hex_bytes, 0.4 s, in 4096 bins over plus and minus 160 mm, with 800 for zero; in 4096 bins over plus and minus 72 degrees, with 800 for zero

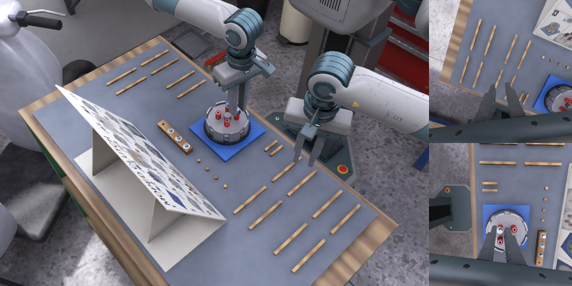R 58 792 699, -1 100 0, -82 0 -57, 20. L 204 749 506, 0 100 0, -95 0 32, 24. Camera 909, 0 81 59, 100 1 0

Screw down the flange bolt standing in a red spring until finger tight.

7F47FA80A800800800FFF800800800800800800D0C
